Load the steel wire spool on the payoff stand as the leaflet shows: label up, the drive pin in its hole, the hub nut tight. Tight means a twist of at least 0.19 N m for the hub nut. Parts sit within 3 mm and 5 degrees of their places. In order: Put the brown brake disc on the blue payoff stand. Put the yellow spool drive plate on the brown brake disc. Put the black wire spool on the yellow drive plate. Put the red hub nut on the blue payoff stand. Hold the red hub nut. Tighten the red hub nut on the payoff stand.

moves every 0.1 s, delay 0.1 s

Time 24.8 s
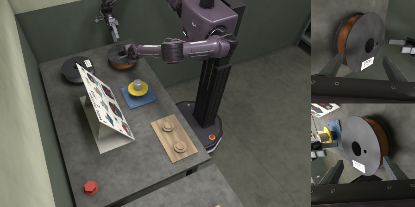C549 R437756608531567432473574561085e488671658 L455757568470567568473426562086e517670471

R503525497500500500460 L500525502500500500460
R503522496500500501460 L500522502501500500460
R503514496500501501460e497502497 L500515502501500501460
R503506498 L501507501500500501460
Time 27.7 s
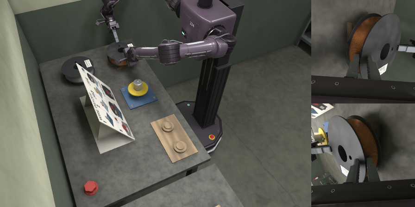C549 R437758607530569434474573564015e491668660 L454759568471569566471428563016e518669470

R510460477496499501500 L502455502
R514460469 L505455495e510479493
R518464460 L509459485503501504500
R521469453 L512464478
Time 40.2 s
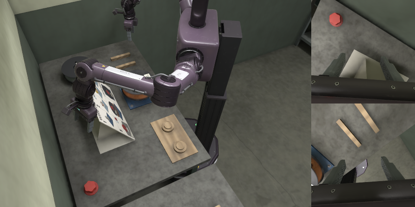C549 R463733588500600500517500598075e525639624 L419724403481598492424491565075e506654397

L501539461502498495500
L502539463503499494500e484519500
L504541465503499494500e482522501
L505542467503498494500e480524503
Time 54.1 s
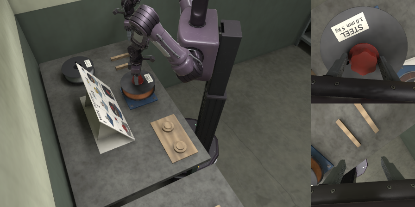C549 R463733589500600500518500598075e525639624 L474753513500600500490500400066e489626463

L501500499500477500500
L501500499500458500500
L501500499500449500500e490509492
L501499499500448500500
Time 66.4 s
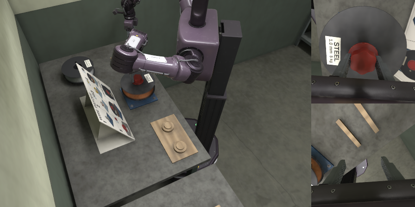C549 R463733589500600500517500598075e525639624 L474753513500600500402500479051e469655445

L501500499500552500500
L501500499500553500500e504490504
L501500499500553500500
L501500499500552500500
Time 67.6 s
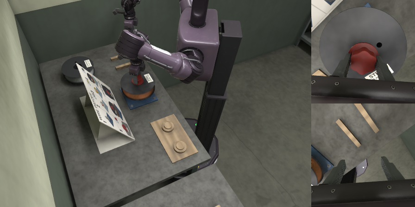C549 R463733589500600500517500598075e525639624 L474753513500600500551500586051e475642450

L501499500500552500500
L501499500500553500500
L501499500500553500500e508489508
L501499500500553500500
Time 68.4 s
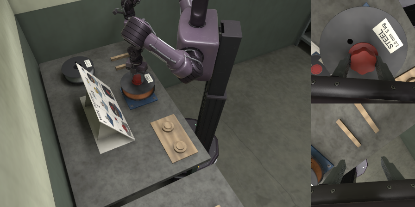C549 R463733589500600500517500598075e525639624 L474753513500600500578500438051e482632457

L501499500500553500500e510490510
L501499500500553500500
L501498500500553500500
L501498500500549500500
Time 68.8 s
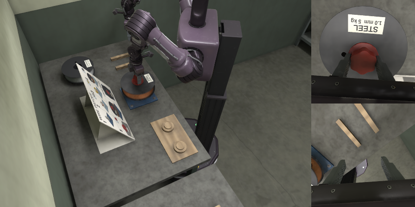C549 R463733589500600500517500598075e525639624 L474754513500600500519500402051e487628461

L501498500500530500500
L501498500500511500500
hold
hold
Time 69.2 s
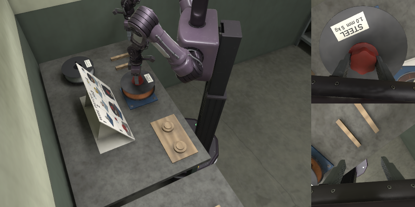C549 R463733589500600500517500598075e525639624 L474754513500600500491500400051e488627462

L501498500500499500515
hold
hold
hold
L501500498500496500500
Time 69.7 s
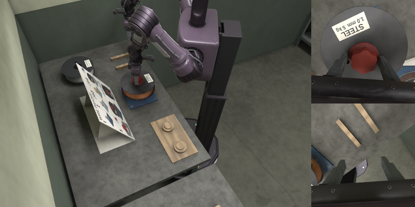C549 R463733589500600500517500598075e525639624 L474753513500600500492500400066e488627462

L501500498500478500500e496503498
L501500498500458500500
L501500499500449500500
L501500499500447500500
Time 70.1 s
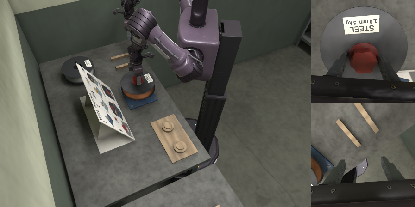C549 R463733589500600500517500598075e525639624 L474753513500600500552500415066e485629460

L501500499500447500500e491510492
L501499499500447500500
L501499499500447500500
L501499499500448500500
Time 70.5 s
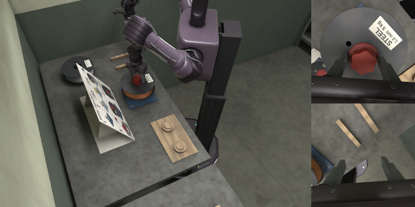C549 R463733589500600500517500598075e525639624 L474753513500600500595500470066e481634455

L501500499500448501500e492509494
L501500499500447501500
L502500499500447500500
L501499499500447500500e492511493
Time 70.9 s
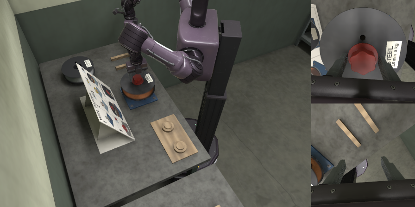C549 R463733589500600500517500598075e525639624 L474753513500600500583500556066e477639452

L501499499500448500500
L501500499500448500500e493510495
L501500499500447500500
L501499499500447500500
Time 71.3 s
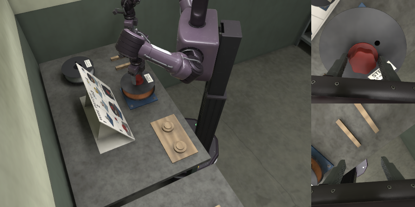C549 R463733589500600500517500598075e525639624 L474753513501600500527500596066e474643449

L501499499500448500500e494510495
L501500499500448501500
L501500499500447500500
L501500499500447500500e495510496
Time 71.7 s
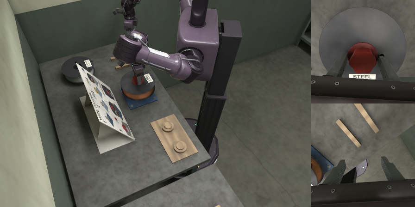C549 R463733589500600500517500598075e525639624 L474753513500600501441500580066e471648447

L501500499500447500500
L501499499500448500500
L501499499500448500500e496509498
L501500499500447500500
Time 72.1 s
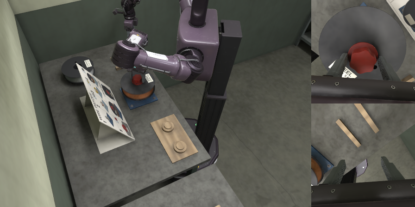C549 R463733589500600500517500598075e525639624 L474753513500600500403500523066e470652445

L501500499500447500500
L501500499500451500500e497509498
L501499499500470500500
L501499499500490500500
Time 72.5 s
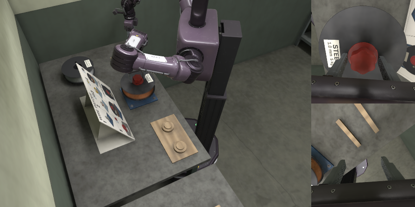C549 R463733589500600500517500598075e525639624 L474753513500600500409500458066e468656445

hold
L501500499500500500460
L501500499500500500460
L501499499500500500460
L501499499500500500460
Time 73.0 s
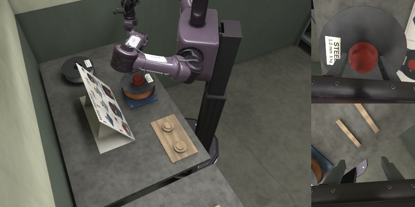C549 R463733589500600500517500598075e525639624 L474753513500600500410500457052e468656445

L501499499500500500460
L501499499500501500490
L501499499500500500490
L501499499500500500490
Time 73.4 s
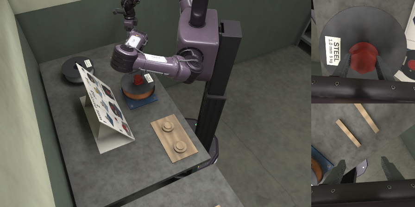C549 R463733589500600500517500598075e525639624 L474753513500600500410500457051e468656445

hold
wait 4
L501499499500522500500
L501499499500545500500e503492503
L501499499500552500500
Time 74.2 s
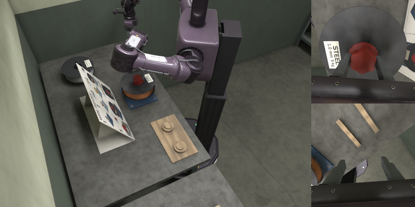C549 R463733589500600500517500598075e525639624 L474753513500600500400500499051e469654445

L501499499500553500500e504489504
L501499499500553500500
L501499499500553500500
L501499499500552500500e504490504
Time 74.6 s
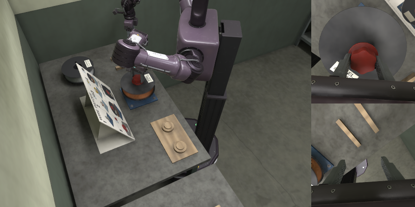C549 R463733589500600500517500598075e525639624 L474753513500600500424500564051e471650446

L501499499500552500500
L500499499500553500500
L500499499500553500500e506489506
L500499499500553500500
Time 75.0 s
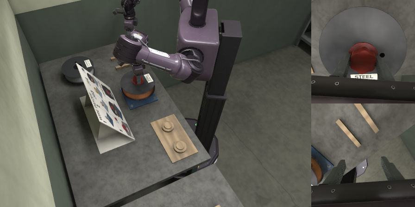C549 R463733589500600500517500598075e525639624 L474753513500600500493500600051e473645448

L500499500500553500500
L500499500500552500500e506489507
L500499500500552500500
L500498500500553500500
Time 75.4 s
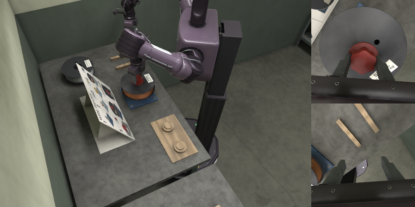C549 R463733589500600500517500598075e525639624 L474754513500600500567500574051e476641451

L500498500500553500500e508489508
L501498500500553500500
L501498500500553500500
L501498500500553500500e508489510
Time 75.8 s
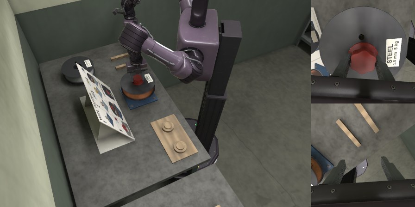C549 R463733589500600500517500598075e525639624 L474754513500600500600500503051e479636454

L501498500500552500500
L501498500500552500500
L501498500500553500500e509490510
L501498500500553500500
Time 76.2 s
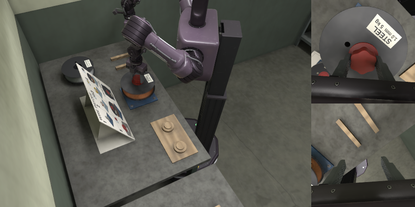C549 R463733589500600500517500598075e525639624 L474754513500600500571500430051e483631458

L501498500500553500500
L501498500500553500500
L501498500500549500500e511491511
L501498500500530500500
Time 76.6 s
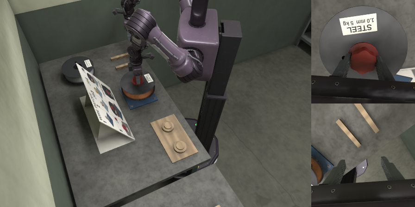C549 R463733589500600500517500598075e525639624 L474754513500600500501500400051e487628462

L501498500500510500500
hold
L501498500500500500500
L501498500500500500515
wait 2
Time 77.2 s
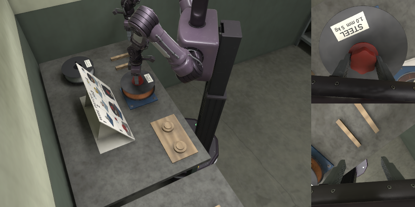C549 R463733589500600500517500598075e525639624 L474754513500600500491500400051e488627463

hold
hold
hold
L501499498500496500500
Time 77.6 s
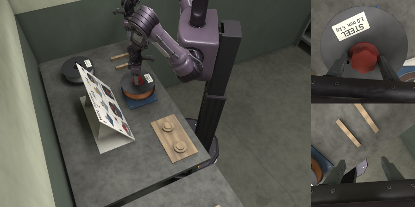C549 R463733589500600500517500598075e525639624 L474753513500600500491500400066e488627463

L501500498500479500500
L501500498500460500500
L501500498500451500500
L501499499500450500500e491508492
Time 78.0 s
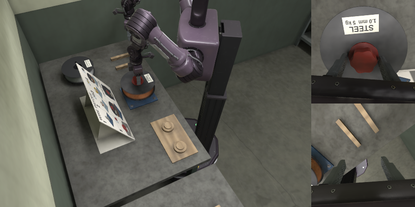C549 R463733589500600500517500598075e525639624 L474753513500600500550500413066e485630459

L501500499500451500500
L502500499500451501500
L501500499500450501500
L501499499500450500500e492509493
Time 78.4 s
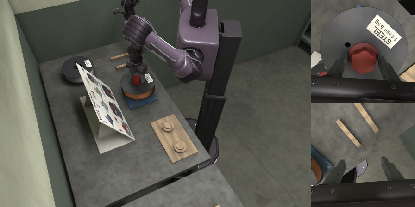C549 R463733589500600500517500598075e525639624 L474753513500600500593500462066e481634456

L501499499500450500500
L501499499500450500500
L501500499500451500500
L501500499500451500500e493509494
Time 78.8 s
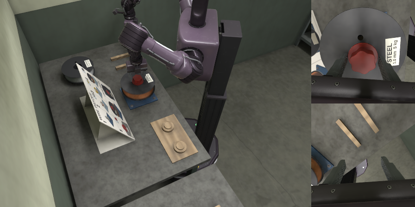C549 R463733589500600500517500598075e525639624 L474753513501600499593500537066e477639452

L501499499500450501500
L501499499500450501500
L501500499500450500500e493510494
L501500499500450500500
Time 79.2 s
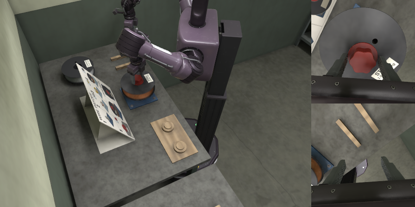C549 R463733589500600500517500598075e525639624 L474753513500600500542500591066e475643450

L501499499500450500500
L501500499500451500500e495509496
L501500499500451500500
L501500499500450500500
